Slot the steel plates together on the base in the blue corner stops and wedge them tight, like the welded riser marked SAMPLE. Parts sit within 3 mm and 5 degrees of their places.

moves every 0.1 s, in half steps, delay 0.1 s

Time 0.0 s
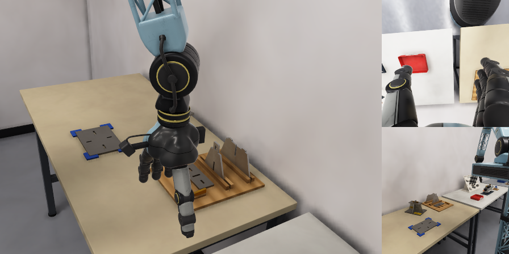C528 R498624408500600500460500592152t500408676i530590678m500590678r470590678e452449412

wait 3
R500498500e494502500
Re492502501
Re490504502
Re488504503
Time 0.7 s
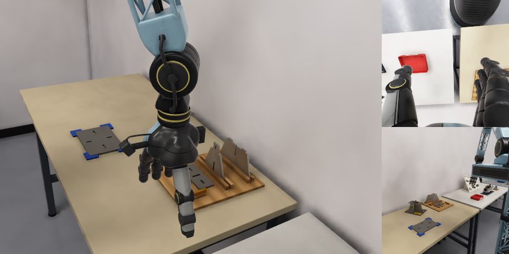C528 R498624408500600500460500592152t500408676i530590678m500590678r470590678e451449412

Re486506501
Re484506502
Re482508503
Re479510502
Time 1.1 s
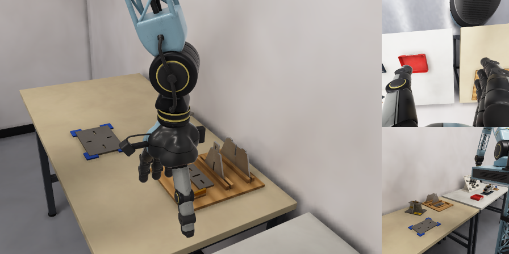C528 R498624408500600500460500592152t500408676i530590678m500590678r470590678e448451413

Re477510502
Re475512503
Re475514503
Re474514504
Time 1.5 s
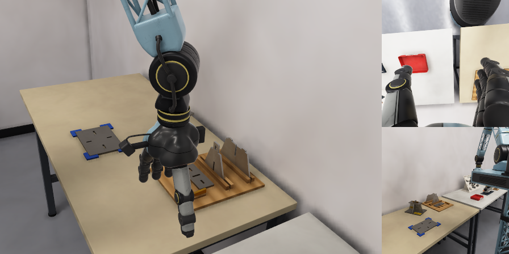C528 R498624408500600500460500592152t500408676i530590678m500590678r470590678e444453413

Re472516505
Re470518505
Re470518505
Re471518507
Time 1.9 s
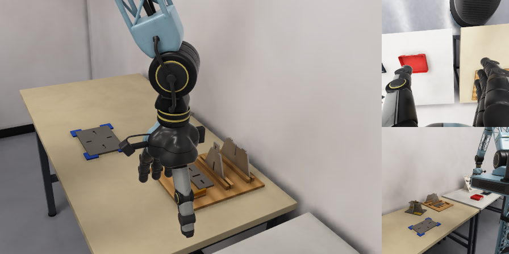C528 R498624408500600500460500592152t500408676i530590678m500590678r470590678e438457414

Re472520507
Re472520507
Re472520507
Re472522507
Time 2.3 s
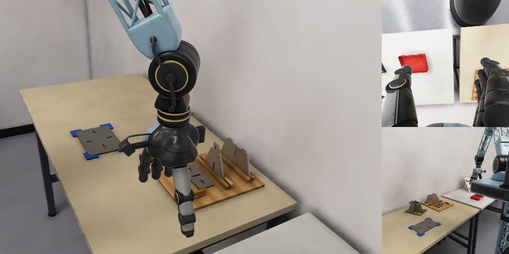C528 R498624408500600500460500592152t500408676i530590678m500590678r470590678e432461416

Re472524507
Re471524507
Re472526507
Re473526508
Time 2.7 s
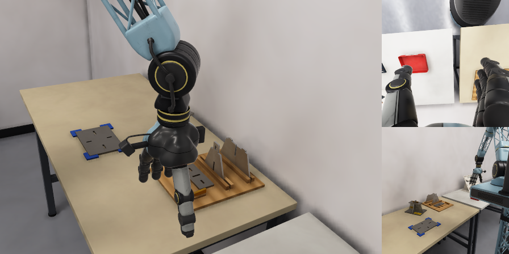C528 R498624408500600500460500592152t500408676i530590678m500590678r470590678e425465417

Re473526508
Re473526508
Re475528508
Re475528508
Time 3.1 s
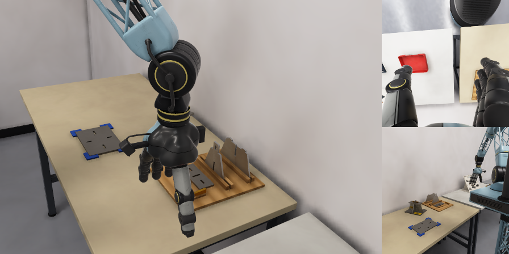C528 R498624408500600500460500592152t500408676i530590678m500590678r470590678e419471419

Re476528510
Re476528510
Re478530509
Re478530509
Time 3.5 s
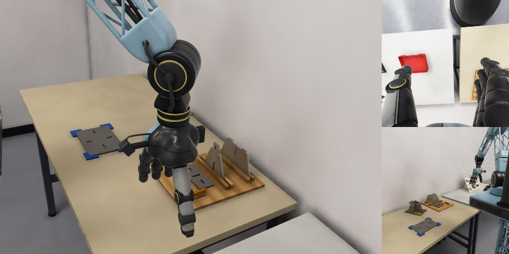C528 R498624408500600500460500592152t500408676i530590678m500590678r470590678e414477421

Re480528508
Re483524507
R500502500e489520504
Re491518504
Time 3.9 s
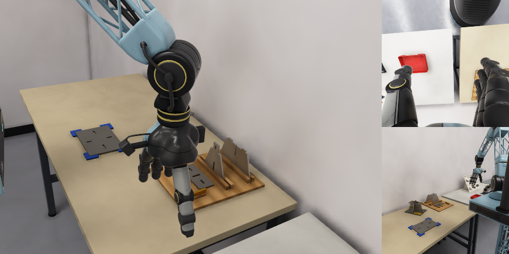C528 R498624408500600500460500592152t500408676i530590678m500590678r470590678e409483423

Re493516503
hold
Re494510502
hold
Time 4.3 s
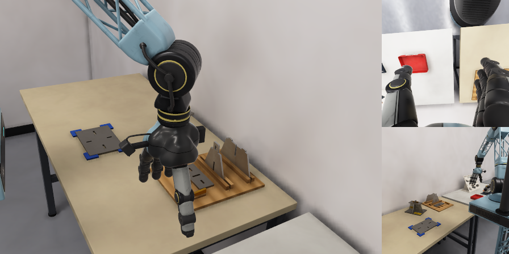C528 R498624408500600500460500592152t500408676i530590678m500590678r470590678e407485424

R500502500
hold
hold
hold
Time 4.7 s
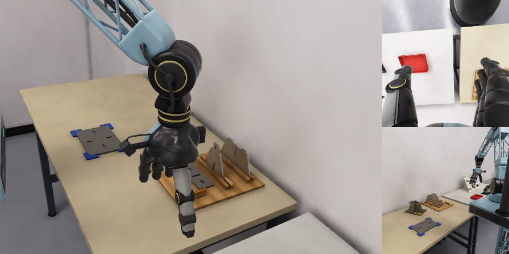C528 R498624408500600500460500592152t500408676i530590678m500590678r470590678e407486424

R499502503
R505504513500504500500t500503500i500496500m500496500r500496500
R514508531500510500500t500507500i500493500m500493500r500493500
R525514557500518500500t500510500i500491500m500491500r500491500
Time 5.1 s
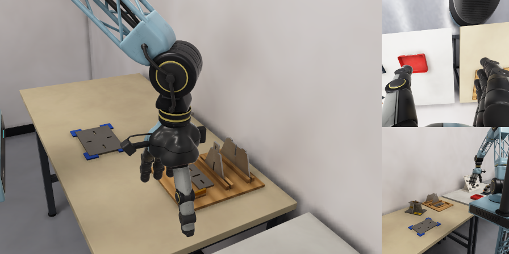C528 R499625410500600500462500592152t500410676i530587679m500587679r470587679e407486424

R533520577500524500500t500510499i500490499m500490499r500490499
R538522592500528500500t500509499i500490499m500490499r500490499
R542522597500530500500t500508500i500490500m500490500r500490500
R542524597500532500500t500507500i500490500m500490500r500490500
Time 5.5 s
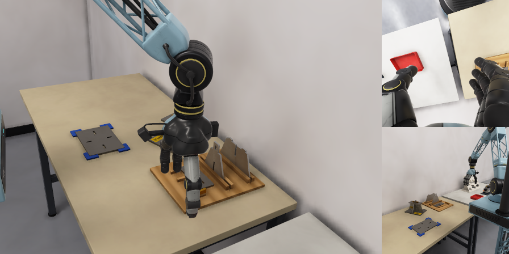C528 R506629427500600500480500598129t500422676i530574678m500574678r470574678e414489428

R540524596499532498500t500507500i500489500m500489500r500489500
R540524596501530497500t500507500i500489500m500489500r500489500
R541524598502530499500t500508499i500489500m500489500r500489500
R542524597502530499500t500508499i500489500m500489500r500489500
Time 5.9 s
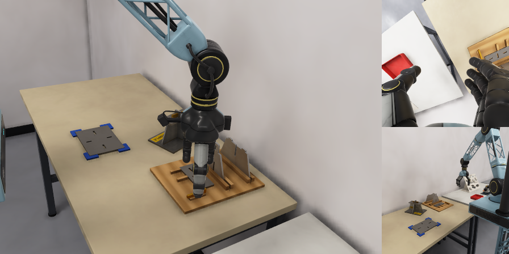C528 R515634448500600500504500600109t500430676i530561678m500561678r470561678e423493436

R542524597500530500500t500509500i500488500m500488500r500488500
R540522596499530498500t500509500i500488500m500488500r500488500
R541524598501530497500t500510500i500488500m500488500r500488500
R540524596501530497500t500510500i500489500m500489500r500489500
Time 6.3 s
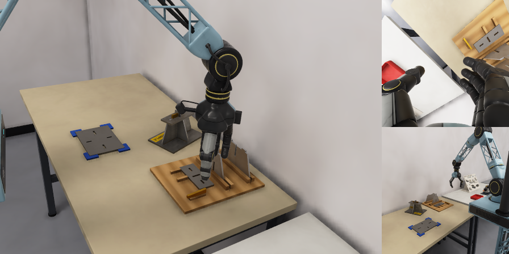C528 R523639469500600500527501596085t500439676i530547678m500547678r470547678e433499446

R542524595500530500500t500510500i500489500m500489500r500489500
R541524598500530500500t500510500i500488500m500488500r500488500
R541524598501530497500t500511500i500488500m500488500r500488500
R541522598501530497500t500512500i500489500m500489500r500489500
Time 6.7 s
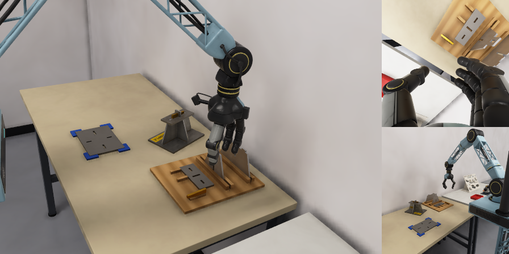C528 R532644490499600500548501588060t500450676i530534678m500534678r470534678e442507459

R542522595501530497500t500512500i500495500m500495500r500495500
R542524597501530497500t500512500i500496500m500496500r500496500
R541524598499530498500t500512500
R540524596500530500500t500504500i500499500m500499500r500499500
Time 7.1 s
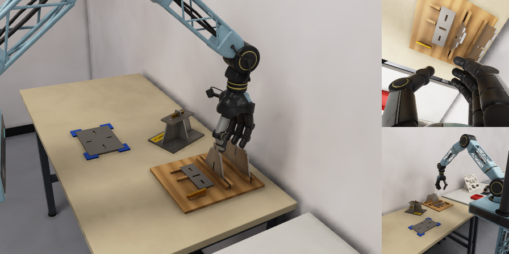C528 R541649511500600500567500574039t500464676i530526678m500526678r470526678e450517472

R542526595502530499500t500505498i500496499m500496499r500496499
R541528593501530497500t500502500i500499500m500499500r500499500
R537530589501528497500t500505500
R526532567501520497500i500501500m500501500r500501500
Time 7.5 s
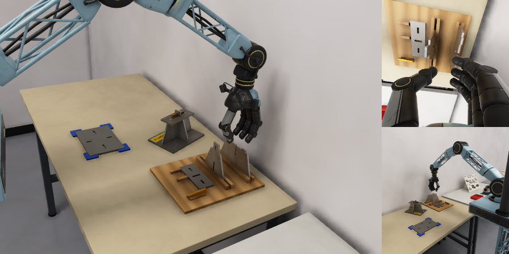C528 R549655532499600500582501557031t500469675i530523678m500523678r470523678e456531486

R517534538501512497500t500502500i500499500m500499500r500499500
R508524516t500507498i500496499m500496499r500496499
R502516506t500501500i500501500m500501500r500501500
hold
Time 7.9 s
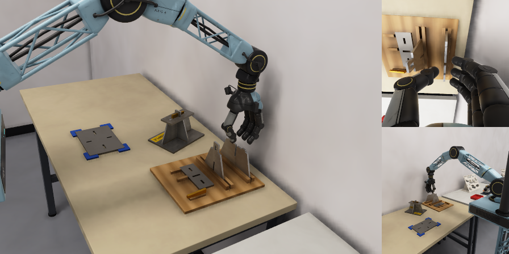C528 R553661540500600500586500551024t500474675i530522677m500522677r470522677e459541493

hold
hold
hold
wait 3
R497512503500502500500
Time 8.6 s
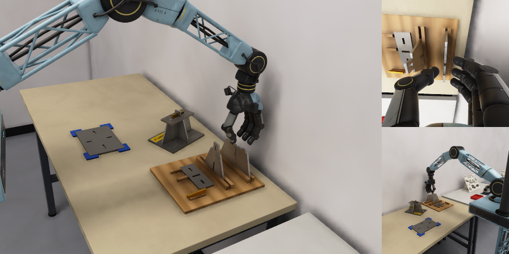C528 R552661539500600500586500551028t500474676i530524678m500524678r470524678e459541493

R495526509
R496548506
R499564503t500501500i500499500m500499500r500499500
R499574498t500504500i500496500m500496500r500496500
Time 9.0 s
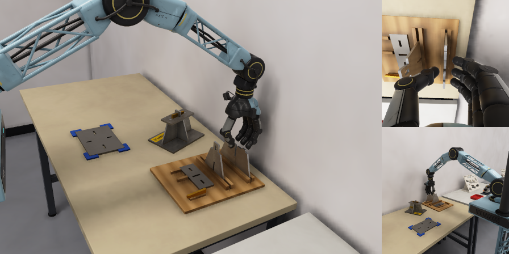C528 R552669541500600500587500550028t500474676i530524678m500524678r470524678e460544494

R500572500
R500556500t500504500i500496500m500496500r500496500
R500536500t500504500i500496500m500496500r500496500
R499518498t500504500i500496500m500496500r500496500
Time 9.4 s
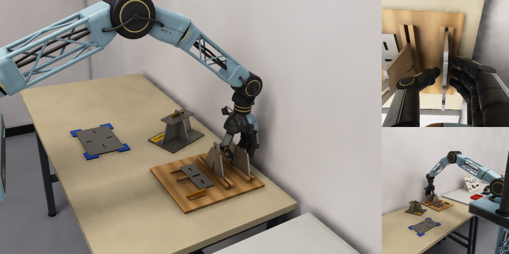C528 R552682541500600500587500550020t500477675i530520678m500520678r470520678e464552496

Rt500504500i500496500m500496500r500496500
R500502500t500504500i500496500m500496500r500496500
Rt500504500i500496500m500496500r500496500
Rt500504500i500496500m500496500r500496500
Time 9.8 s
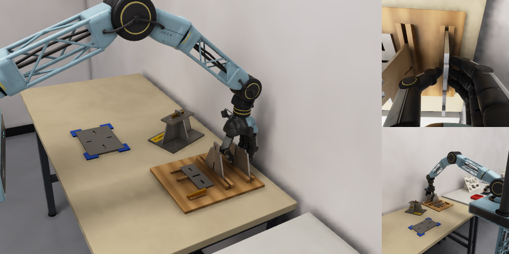C528 R552684540500600500587500550010t500482675i530516678m500516678r470516678e464553496

Rt500504500i500496500m500496500r500496500
Rt500504500i500496500m500496500r500496500
Rt500499500i500496500m500496500r500496500
Ri500499500m500501500r500501500
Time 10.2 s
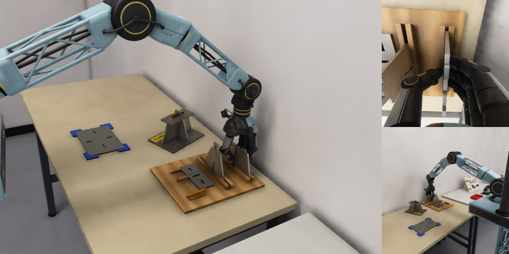C528 R552684541500600500587500550004t500485676i530512678m500512678r470512678e464553496

Rt500507497i500497499m500497499r500497499
Rt500516493i500495497m500494497r500494497
Rt500521491i500491496m500490496r500490496
hold
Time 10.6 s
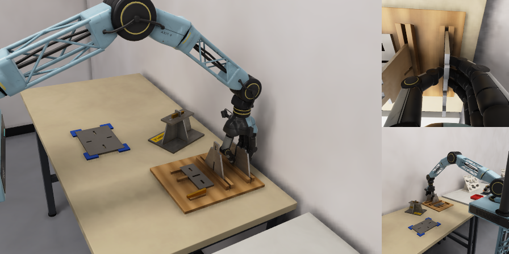C528 R552684541500600500587500550001t500486675i530511678m500511678r470511678e464553496

Rt500518492m500490496r500490496
Rt500517492i500490496
hold
R500496500
R500482500
R500464500
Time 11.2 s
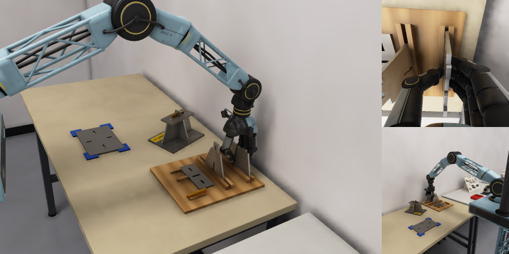C528 R552684541500600500587500550000t500487675i530511678m500511678r470511678e464553496

R496430501
R492400501
R481388505
R465394509
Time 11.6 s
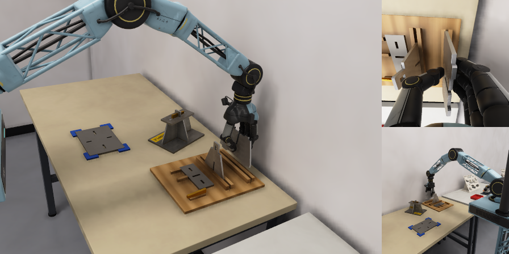C528 R551669541500600500587499550000t500487675i530511678m500511678r470511678e461546495

R446408517
R429420521
R414440527
R406458528
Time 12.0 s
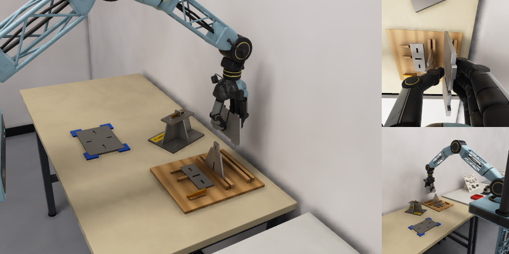C528 R538651544501600500587499550000t500487675i530511678m500511678r470511678e450530494

R398476531500500500500
R398488531
R397498532
R398506531
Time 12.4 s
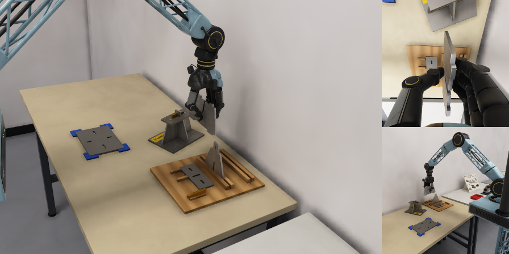C528 R516648551501600501587499550000t500487675i530511678m500511678r470511678e437517495

R398512531500498500500
R398516531
R400520531
R402522530
